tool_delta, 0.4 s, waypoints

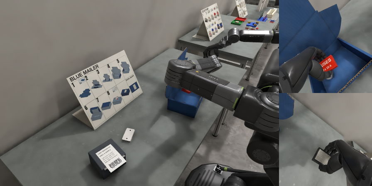R 500 626 1240, -1 100 0, -74 0 67, 49, tips 15 14 125, 21 77 125, 4 78 126, -12 78 121, -28 74 109. L 300 656 944, 0 100 -1, 75 0 -66, 45, tips 15 -18 124, 21 -77 125, 4 -77 125, -13 -77 122, -28 -73 110. Base. Camera 1550, 0 60 80, 100 -1 0

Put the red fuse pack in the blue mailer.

R500500500500500500485t501522497i500487498m500495499r500497500l500500500 L547481542501501496485t500481496i500512498m500506499r501503500l500500500 B500500500
